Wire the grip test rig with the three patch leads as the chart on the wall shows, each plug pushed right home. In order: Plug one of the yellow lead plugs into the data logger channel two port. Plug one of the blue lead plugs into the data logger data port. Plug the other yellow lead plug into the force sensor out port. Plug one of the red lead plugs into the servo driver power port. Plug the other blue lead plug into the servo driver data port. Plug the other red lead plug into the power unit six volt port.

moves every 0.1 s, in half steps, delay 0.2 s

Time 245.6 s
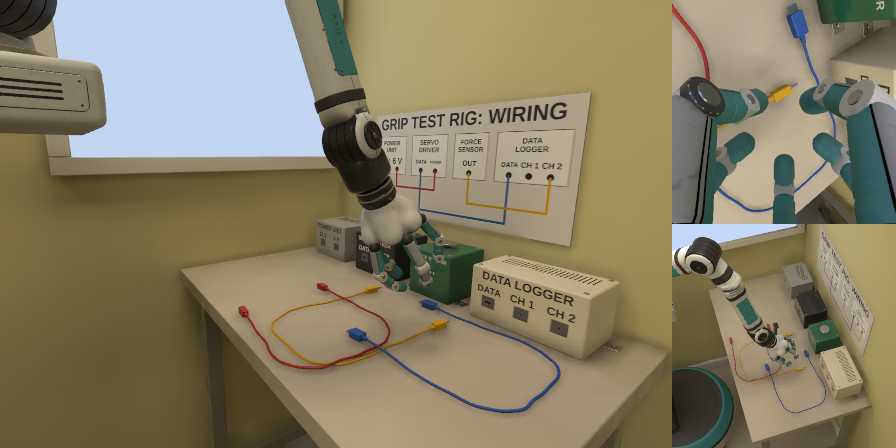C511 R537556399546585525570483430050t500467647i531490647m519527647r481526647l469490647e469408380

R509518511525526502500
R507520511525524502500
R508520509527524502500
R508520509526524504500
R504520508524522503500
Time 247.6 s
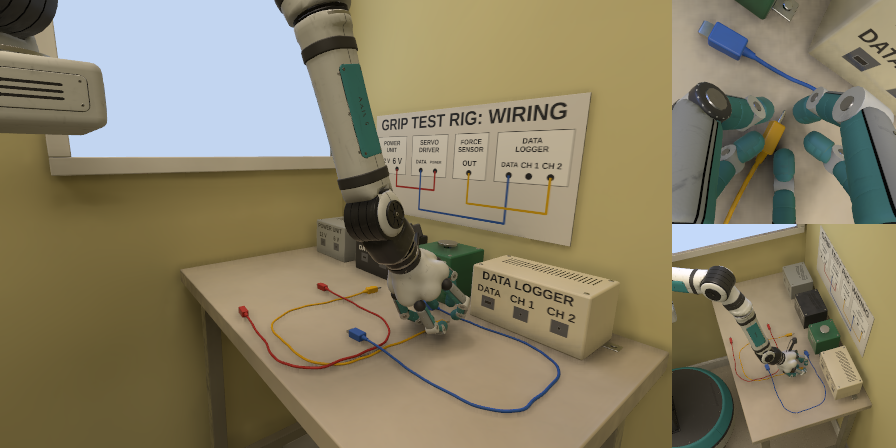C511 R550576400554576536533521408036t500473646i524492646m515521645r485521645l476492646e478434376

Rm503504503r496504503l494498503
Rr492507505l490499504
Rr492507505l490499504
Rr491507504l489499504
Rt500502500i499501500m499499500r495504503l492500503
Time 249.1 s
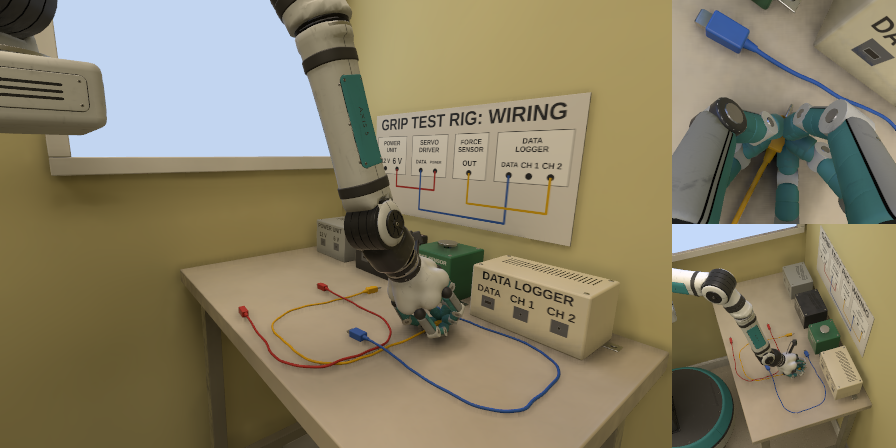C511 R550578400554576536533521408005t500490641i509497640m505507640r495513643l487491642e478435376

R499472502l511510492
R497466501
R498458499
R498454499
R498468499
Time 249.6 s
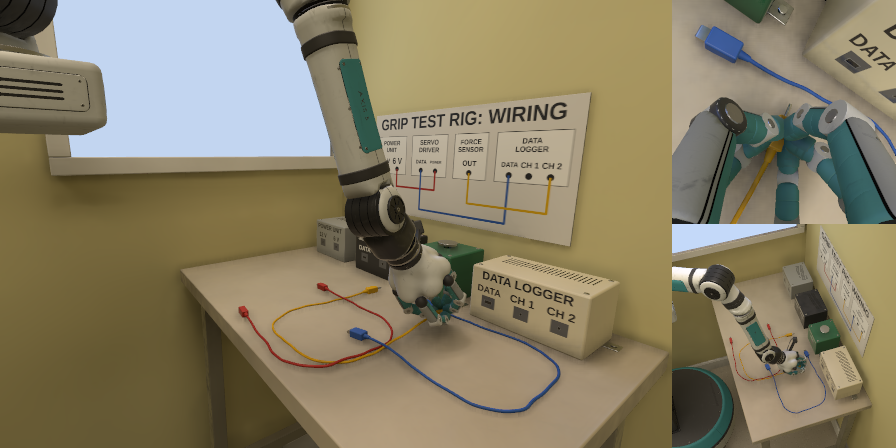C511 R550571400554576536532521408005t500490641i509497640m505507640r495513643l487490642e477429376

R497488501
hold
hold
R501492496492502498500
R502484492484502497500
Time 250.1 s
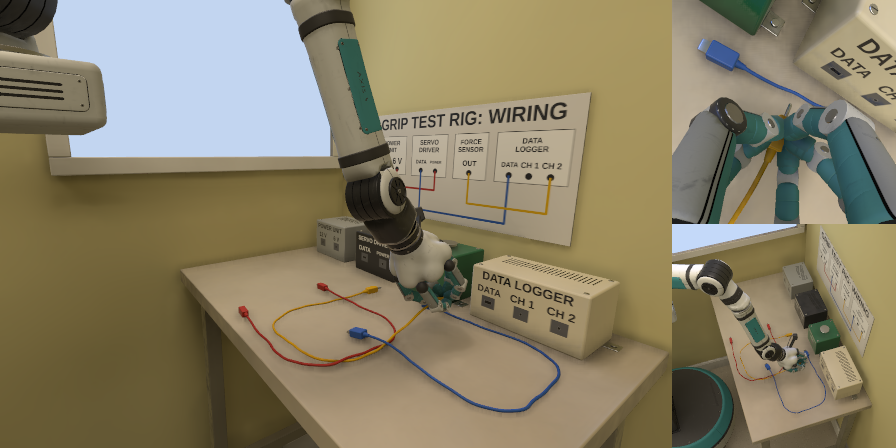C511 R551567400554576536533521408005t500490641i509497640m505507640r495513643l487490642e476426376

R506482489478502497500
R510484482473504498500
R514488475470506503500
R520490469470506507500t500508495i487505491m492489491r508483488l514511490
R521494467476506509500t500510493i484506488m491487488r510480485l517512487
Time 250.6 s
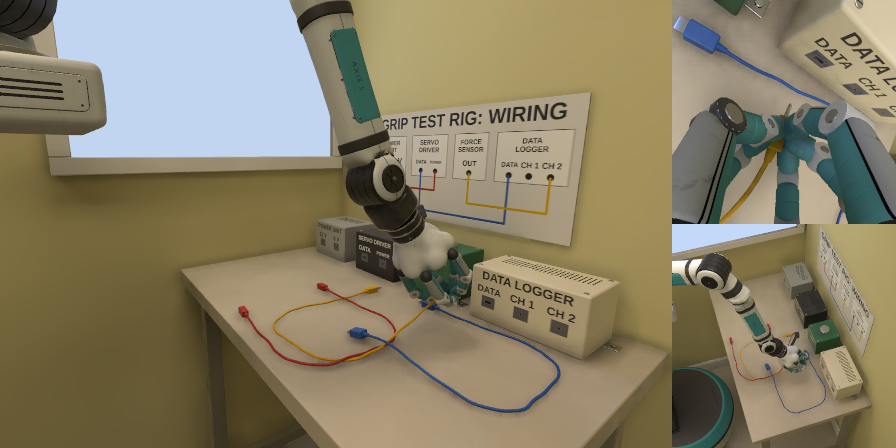C511 R553564396556581518530501405005t500490641i509497640m505507640r495513643l487490642e474421381

R519496468482506511500t500512491i481506485m489484485r512478481l520513484
R518496470488504513500t500512492i482506486m489485486r511478482
R516496476494502511500t500511493i483506487m490486487r510480484l518512486
R512498481500502506500t500508495i487505491m492489491r508483488l514511490
Rt500506496i489504493m494491493r506485490l511510492
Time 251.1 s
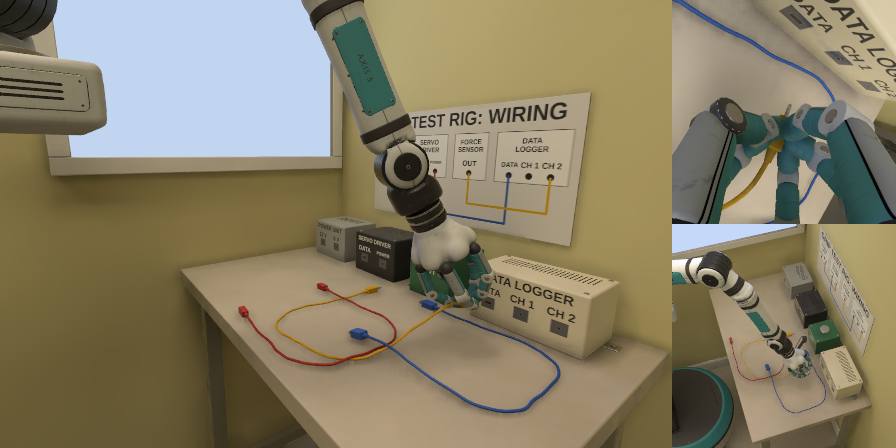C511 R559563388548587504527490404005t500491641i508497640m505507640r496512642l487490642e475422381

R500498494
R497498497500500500500
hold
R499498497
hold
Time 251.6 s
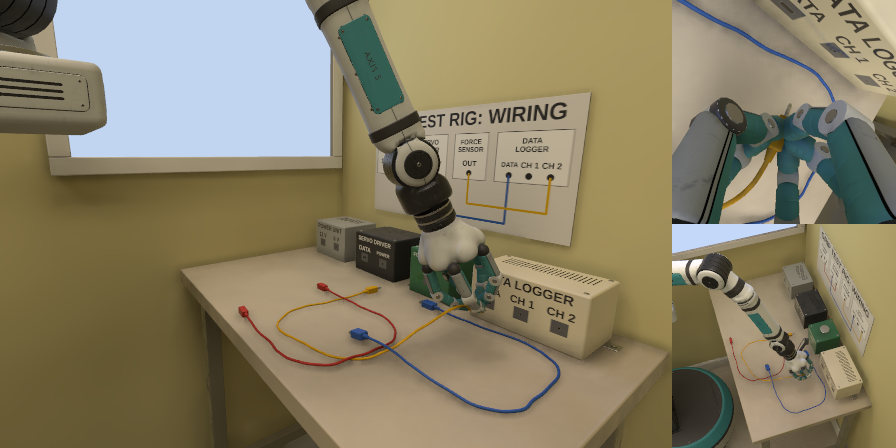C511 R559563387547588504526490404005t500490641i509497641m505507640r495513643l487490642e475422380

R499498496499500502500
R502498492499500504500
R508498488502500507500
R512500483506500508500
R516502478510500507500
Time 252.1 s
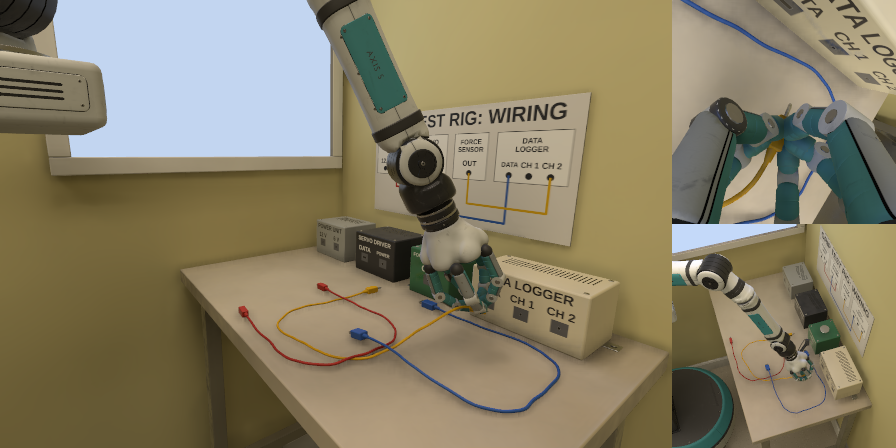C511 R561564385545589503526490404005t500490641i509497641m505507640r495513643l487490642e475423379

R520504471517500507500
R523502467521498507500
R523504467525498502500
R525504468527498494500
R526508471529496488500t500508495i486505490m492489491r508482487l515511489
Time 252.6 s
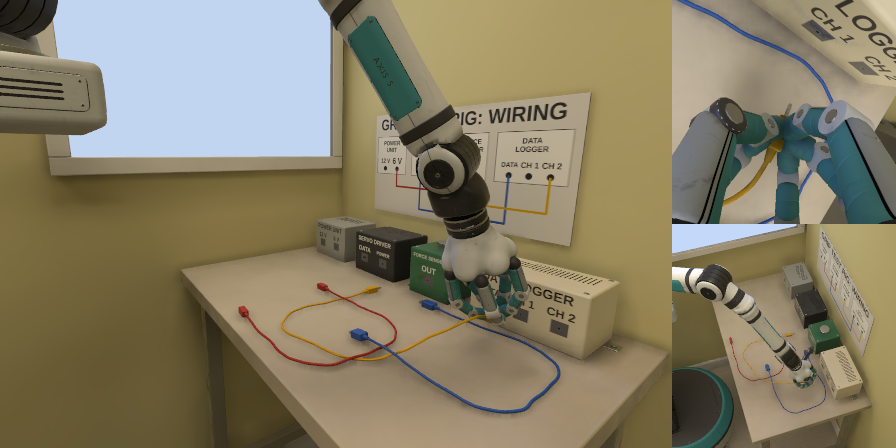C511 R566565378539590517527506404005t500490641i509497641m505507640r495513643l487490642e477429370

R528508471529496482500t500510493i483506487m490486488r510480484l518512486
R529510476528498478500t500512491i481507484m489484485r512478481l520513483
R531512483524498472500i481507485l520513484
R528514490517498472500
R523514499512500476500r511478482
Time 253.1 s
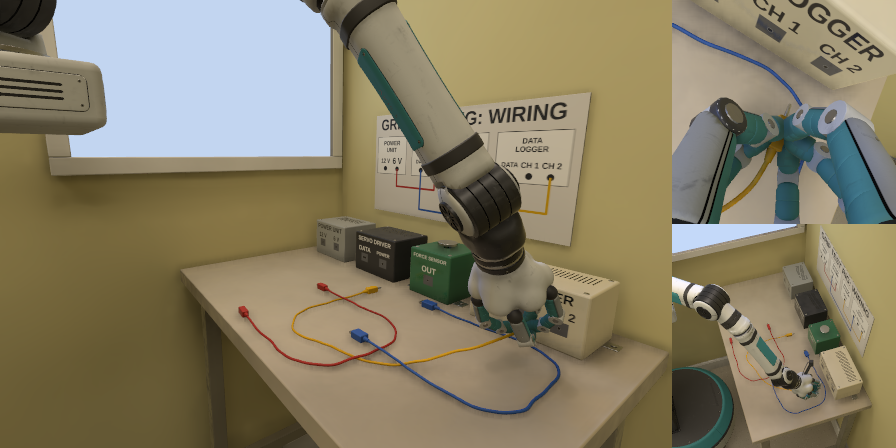C511 R575568372552576539532525409005t500491641i508497640m505507640r496512642l487490642e478441359

R515510505507500485500
hold
Rt500507496i488504492m493490492r507484489l513511491
Rt500506497i490504493m494491493r506485490l511510492
hold
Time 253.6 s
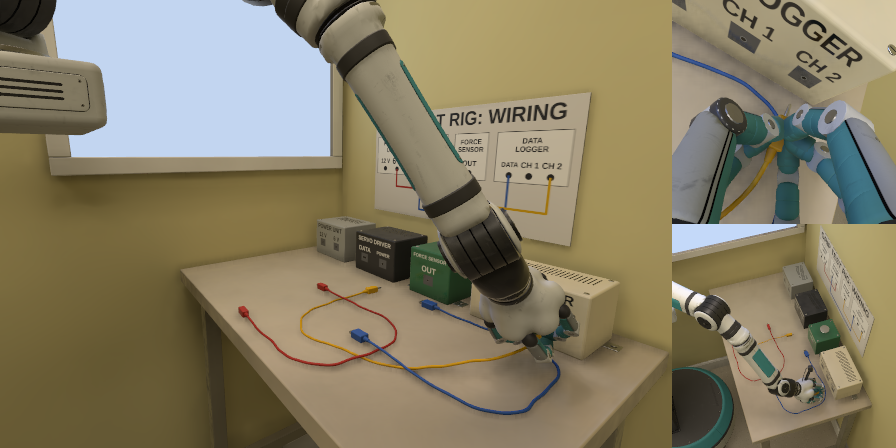C511 R579570373560567544535527410005t500491641i508497640m505507640r496512643l487490642e478449357

hold
Rt500506496
R499496504
hold
hold
hold
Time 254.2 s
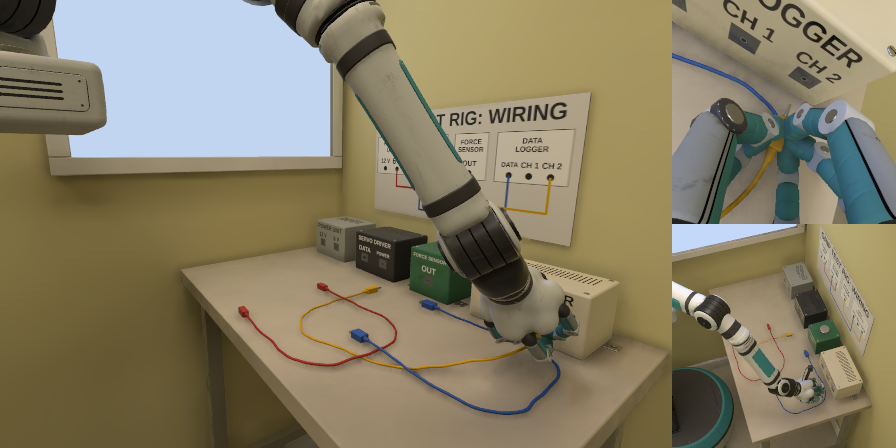C511 R579570373560567544535527410005t500490641i509497641m505507640r495513643l487490642e478448357

R507498504499500497500
R516498509
R519498512499502497500
R519496512
R513498511
R510498507
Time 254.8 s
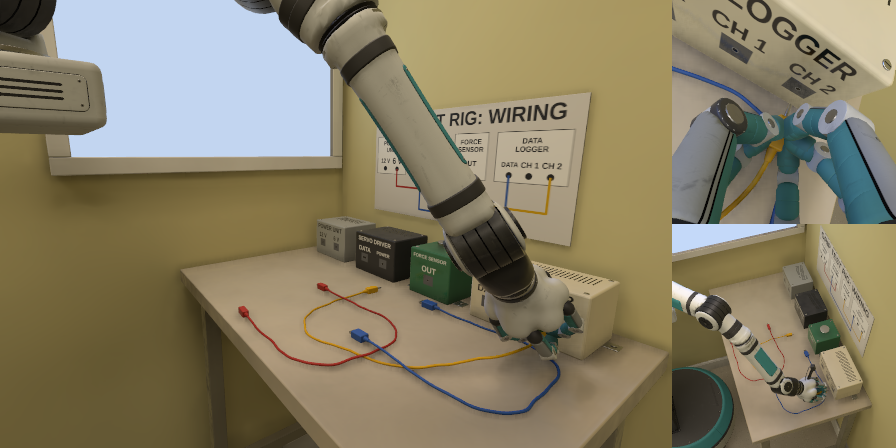C511 R583570375561567543535526410005t500490641i509497641m505507640r495513643l487490642e479451359

R508498507
R508496509
R504498508
R503496503
Rt500508495i486505490m492489491r508482487l515511489
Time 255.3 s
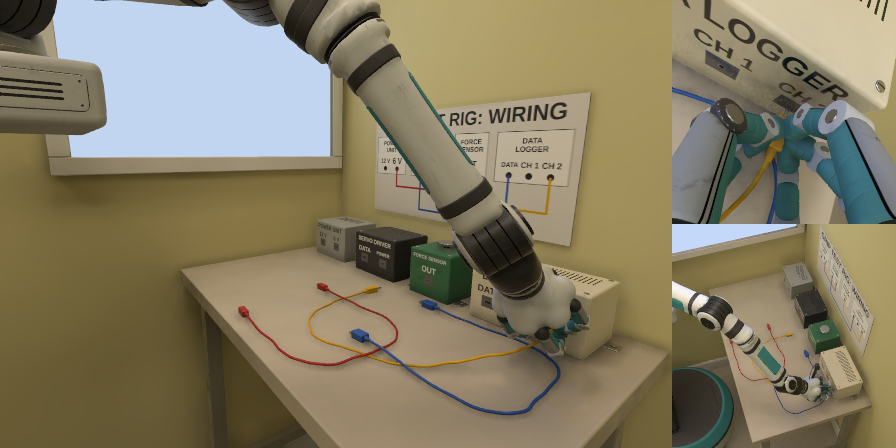C511 R586570377561567542535526410005t500490641i509497641m505507640r495513643l487490642e479453361

Rt500510493i483506487m490486488r510480484l518512486
Rt500512491i481507485m489484485r512478481l520513484
hold
R501498503t500515489i478507481m487482482r513475478l523514480
R503498505501500498500t500516487i476508478m486480479r515474475l525515477
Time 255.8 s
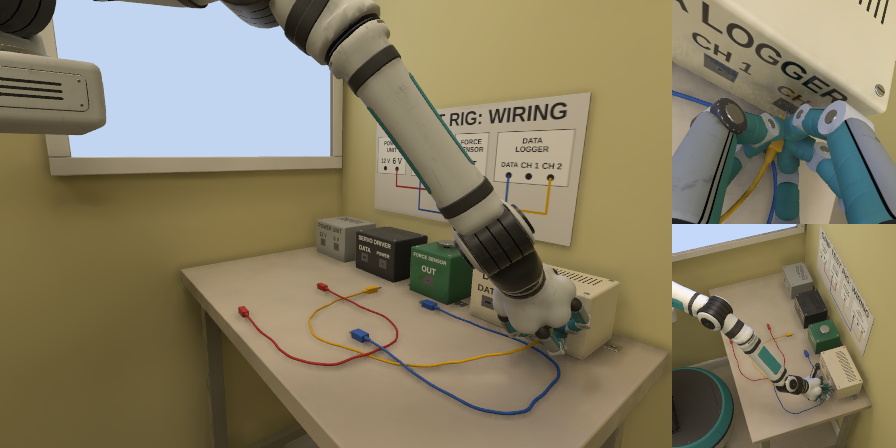C511 R586570377561567542535526410004t500491641i508497640m505507640r496512643l487490642e479454361

R506498506t500517487r515473474
R508498509501500496500i476508478l525516477
R508498509504500495500
R510496509504500495500m485479479
R512496510504500493500
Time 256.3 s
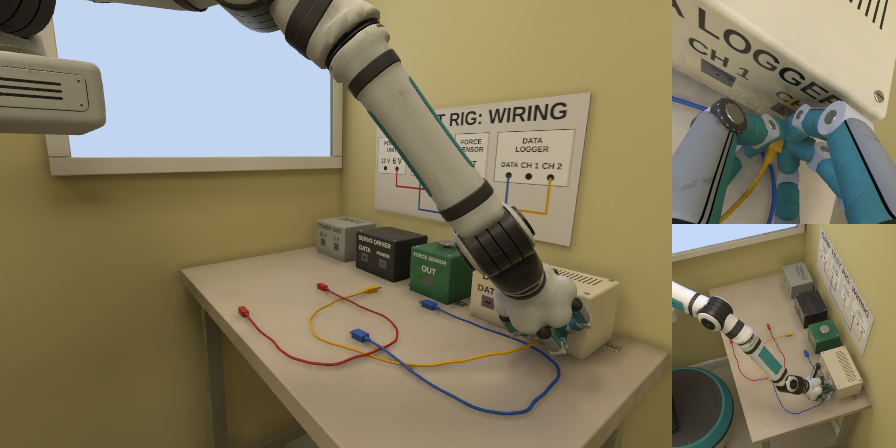C511 R587570378562565543535526410004t500491641i508497640m504507640r496512642l488490642e479455361

R515498511504500493500
R515498511504500493500
hold
R510496509501500496500
hold
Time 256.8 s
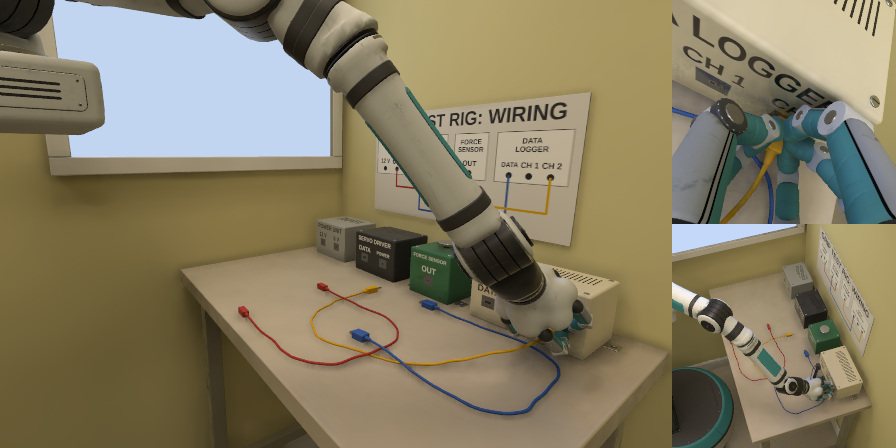C511 R588570379565561545536528411004t500491641i508497640m504507640r496512642l488490641e478458361

hold
R505496504
R499496502
R494496498
R492496498
Rt500515489i478507482m487481482r513475478l522515481
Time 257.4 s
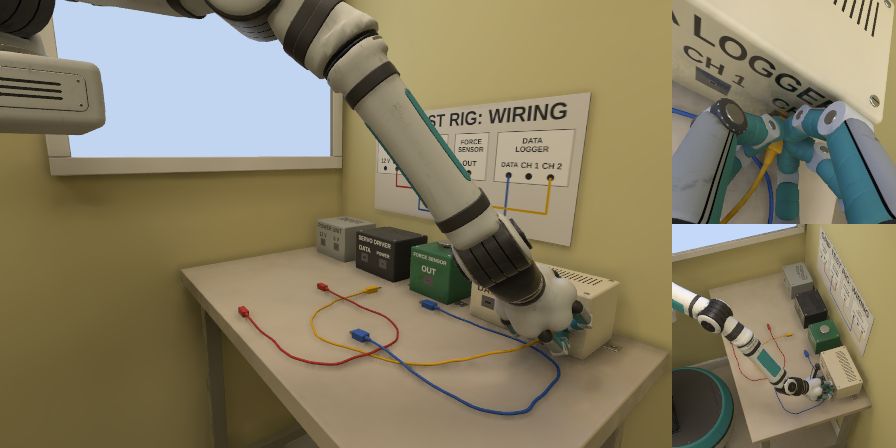C511 R588570379565561545536527411004t500491641i508497640m504507640r496512642l488490641e479457361

Rt500510493i485505488m491487488r509481485l516513487
Rt500512492i482506486m489485486r511479482l518514485
Rt500514489i479507481m487482482r513476478l522515481
Rt500512491i482506485m489485486r511480483l519511485
R496496499t500504497i493502496m496495496r504493495l507504496
R498496499t500499500i500500501m500501500r500501500l499500500
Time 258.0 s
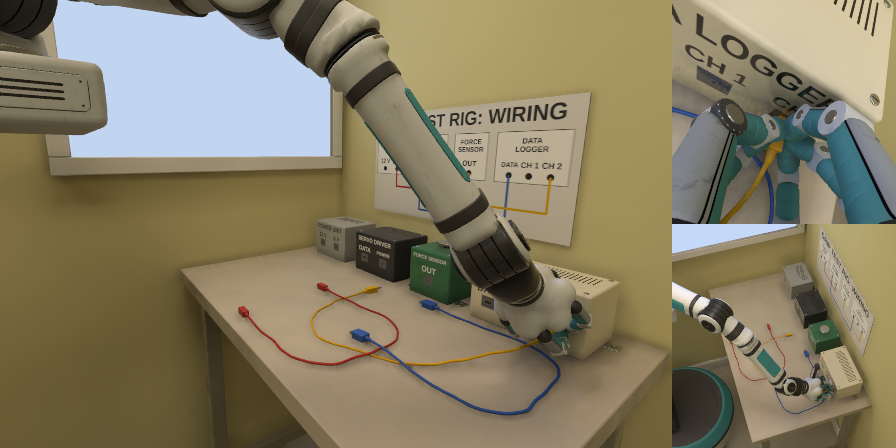C511 R588570379566560545537527411004t500491641i508497640m504506640r496512642l488490641e478457360

Ri501500500
R496498499t500500499m501501500r500500499
R494498498t500500499i500500499r500499499l500501499
R490498497t500498499i502499499m501501499r499501499l498500499
R484494491t500490502i509497502m506508502r494505501l491500501
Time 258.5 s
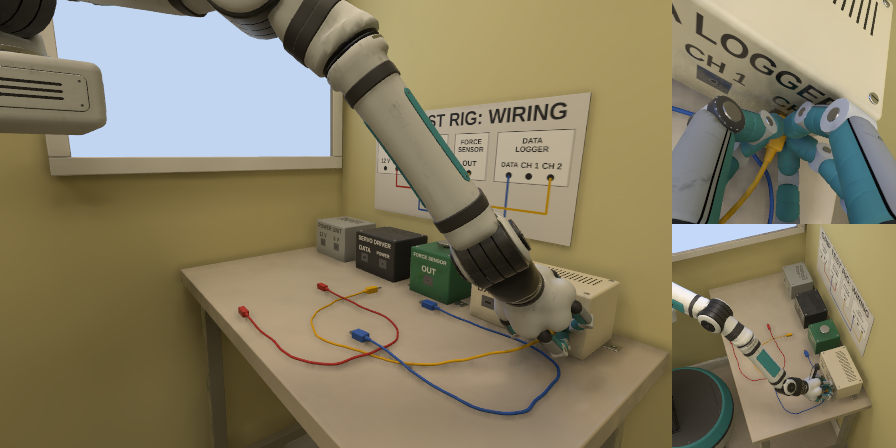C511 R588570378566560545537527411010t500488641i511496641m506509641r494515643l486489642e478457360

R479494487t500484504i515495504m510514504r490509502l485498503
R484494491t500484504i516495505m511515505r490510503l485500504
R492496498t500489503i512496503m508511504r492507502
Rt500494502i508498502m505506503l495502502
Rt500497501r497502501
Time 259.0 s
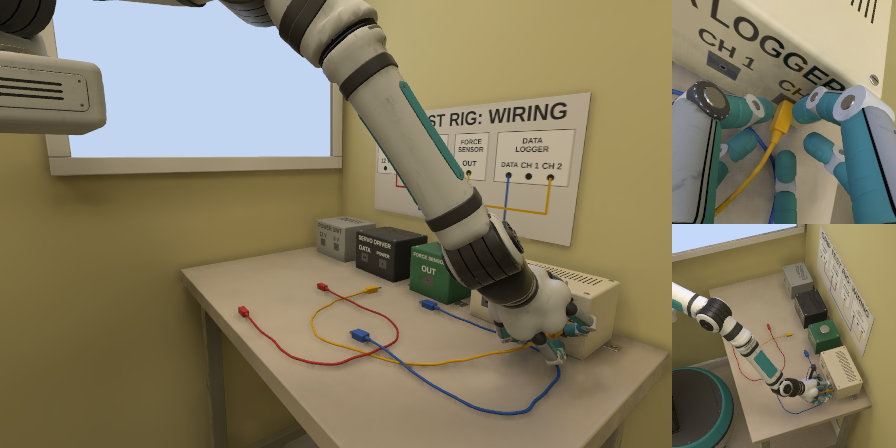C511 R585569376566560546537527411042t500471645i527491645m516523645r484525646l470488645e478454359

R496494499m502502501
R489482494t500499500m501501500
R484468491
R478462489494498504500
R476464490489494509500
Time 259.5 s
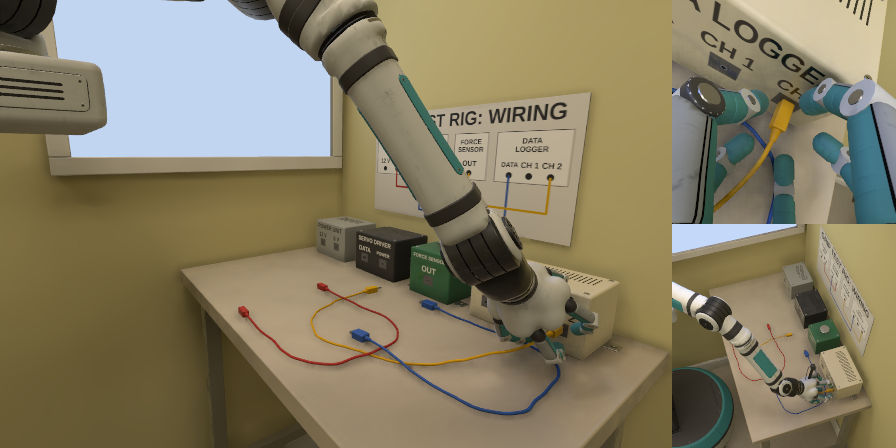C511 R583566375566560545536527411049t500467646i531490646m519526647r481526646l468490646e478450358

R477474499481490515500
R477484505474486517500
R480486510470486516500
R481486513469486513500
R482488517470486509500
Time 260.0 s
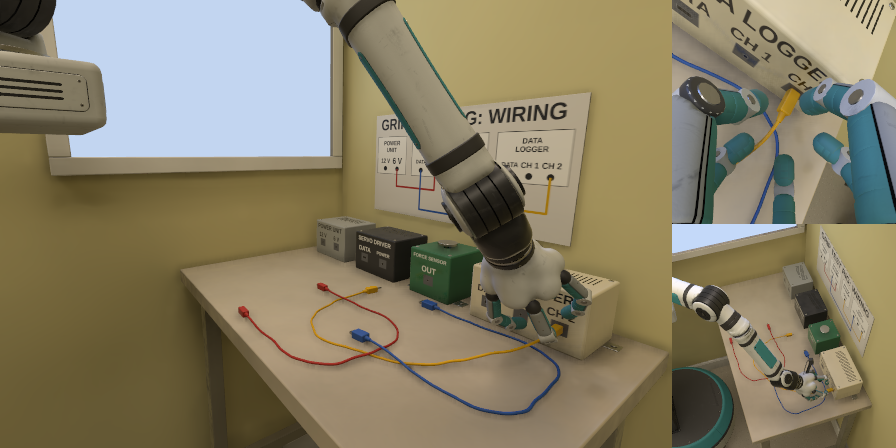C511 R578561375554575538542515411049t500467646i531490646m519526646r481526646l468490646e478437361

R479490519468488507500
R479490519467488504500
R481488519466486502500
R481490521468484500500
R480492523470484497500
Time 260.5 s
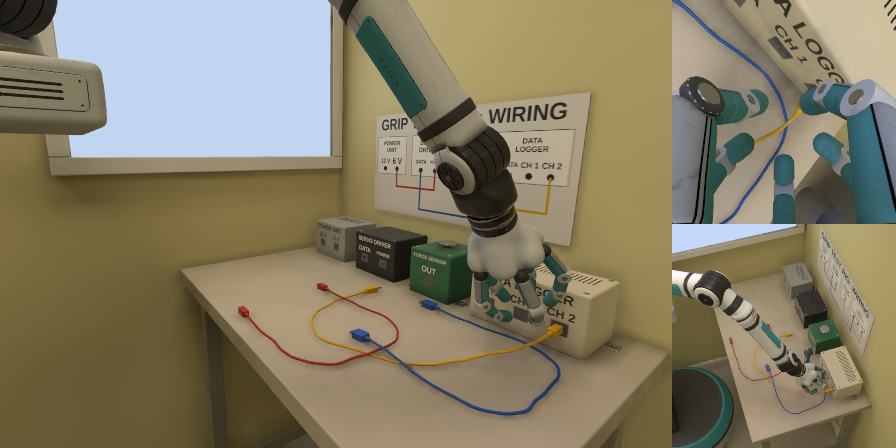C511 R573559379547586520553491416049t500467646i531490646m519526646r481526646l468490646e477428369

R478492524470482495500
R478492524471482491500
R483492522478484491500
R486496510489490494500
R491498501
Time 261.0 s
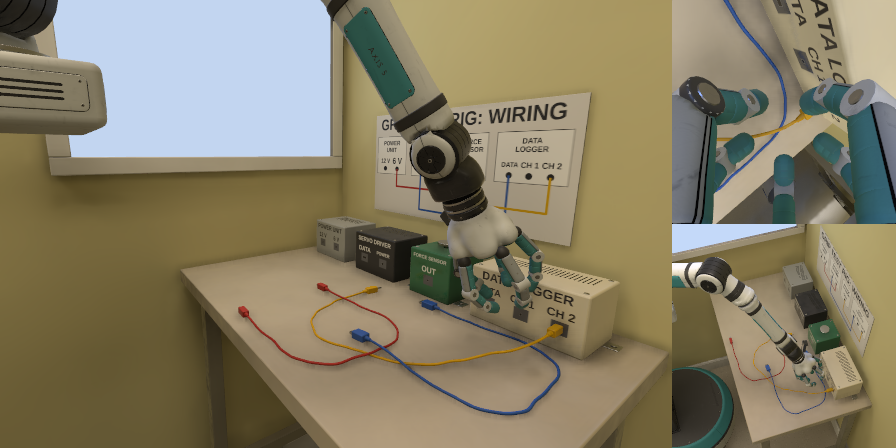C511 R569557385550586505564467430049t500467646i531490646m519526646r481526646l468490646e475422378

hold
hold
hold
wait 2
R495500496
hold
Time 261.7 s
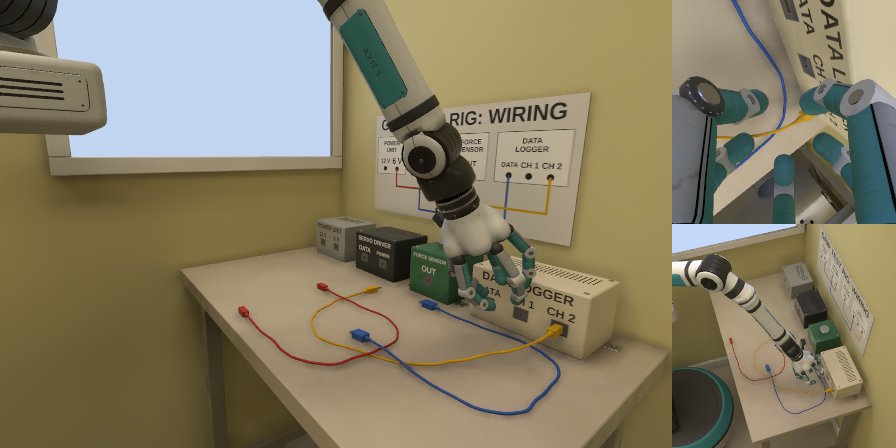C511 R568557385550586505564466431049t500467646i531490646m519526646r481526646l468490646e475422378

R496498499
hold
hold
R494498500494496498500
R492498504489492494500
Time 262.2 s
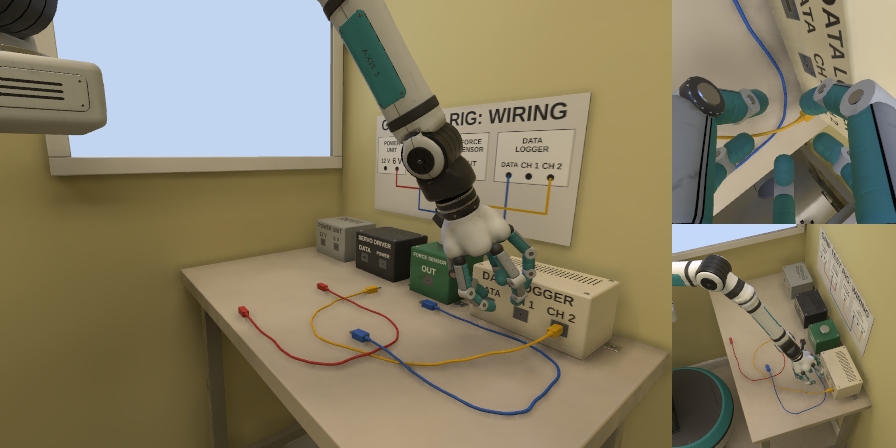C511 R568557385550586505564466431049t500467646i531490646m519526646r481526646l468490646e475422378

R490496512487488489500
R486496517485484487500
R481496519487478483500
R480494523489474482500
R479494527495472482500
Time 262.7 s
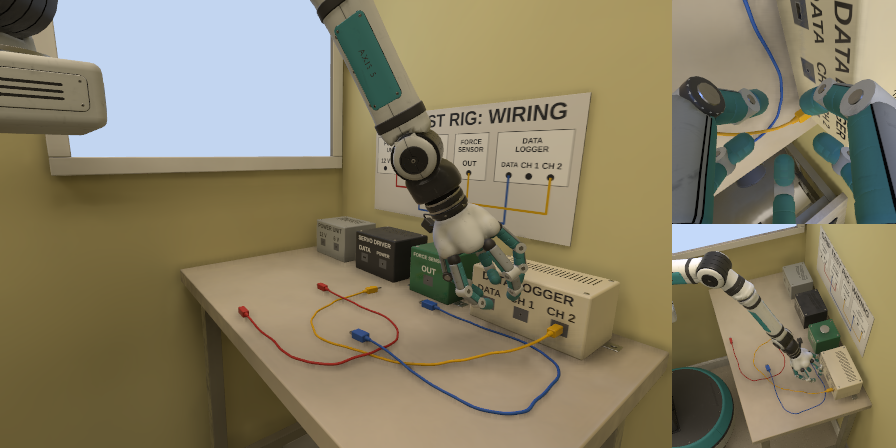C511 R566557387558582501568453444050t500467646i531490646m519526646r481526646l468490646e474420381

R481494527501472484500
R481494526507472485500
R481492526512472487500
R479494527518470489500
R479494527524466491500
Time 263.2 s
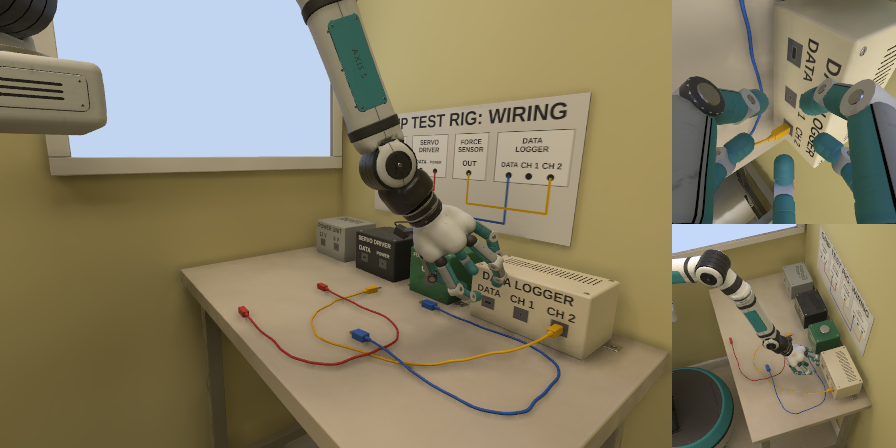C511 R562555395566572519573444461050t500467646i531490646m519526646r481526646l468490646e474419380

R479494527528464496500
R479494527529462501500
R481496527530460503500
R481496527527456507500
R481496526522452511500
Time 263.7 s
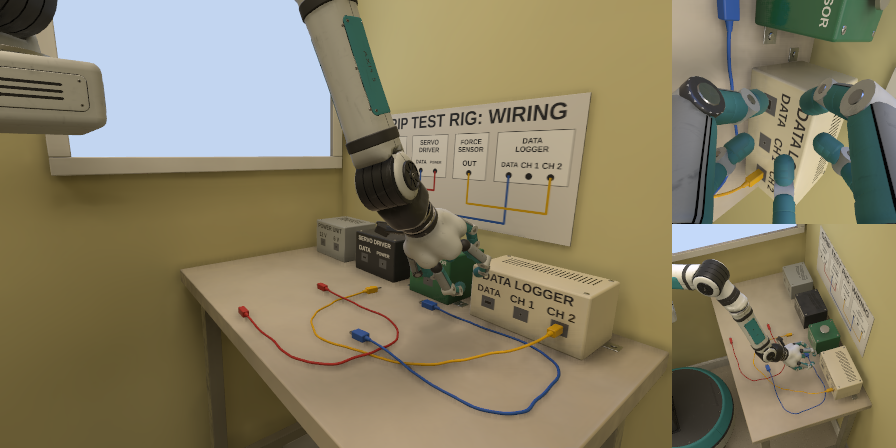C511 R556554404556562556582450473050t500467646i531490646m519526646r481526646l468490646e476424370

R485494527517448514500
R485494527507444517500
R485496527496442520500
R488496524486446519500
R492498518480454517500
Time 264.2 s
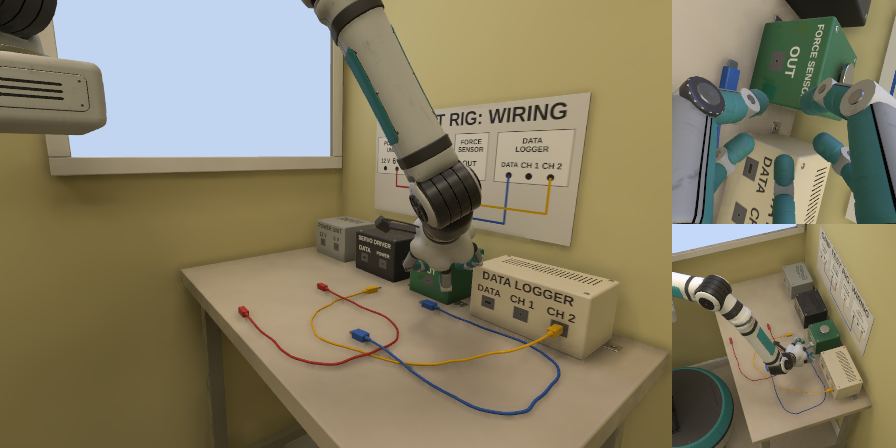C511 R550553412513560579593465511050t500467646i531490646m519526646r481526646l468490646e478436367

R496500513480466510500
R496502507483476507500
R497500503491486503500
R497498501496494501500
hold
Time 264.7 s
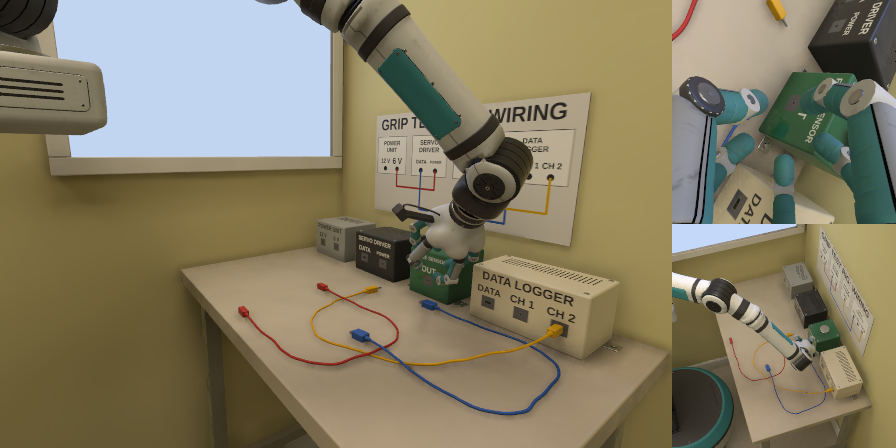C511 R548554414485571569588478542050t500467646i531490646m519526646r481526646l468490646e479444372

hold
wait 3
R499498502
hold
hold
hold
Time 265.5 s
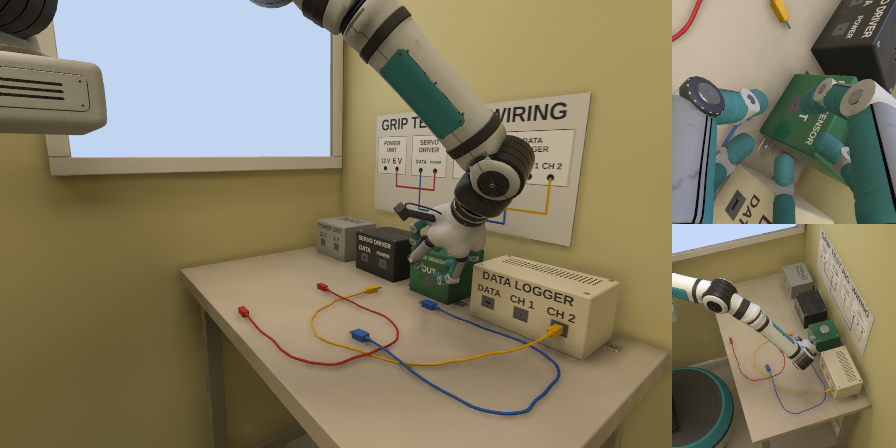C511 R549554415485572568588478542050t500467646i531490646m519526646r481526646l468490646e479444373

R497500501
R497510501e499514502
R498528499e500534500
R496544499e500548500
R498550499e500554500
R497552501e500556500
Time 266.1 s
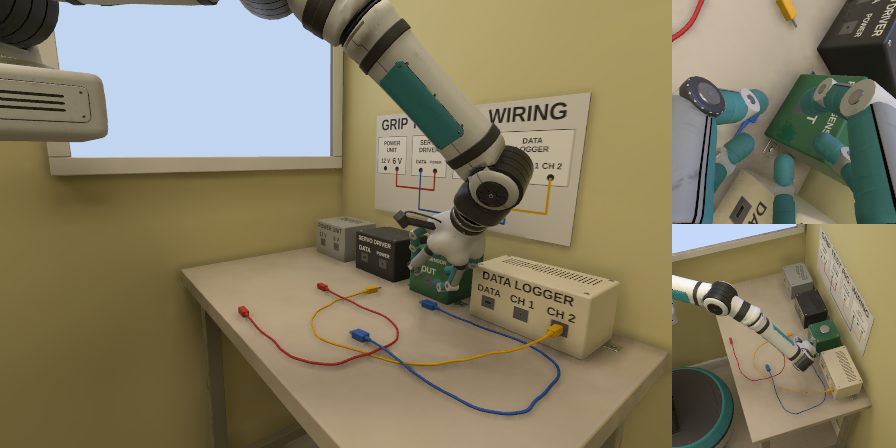C511 R549560415485572568588478542050t500467646i531490646m519526646r481526646l468490646e479450373

R497548501e500552500
R498536499e500542500
R498518499
hold
hold
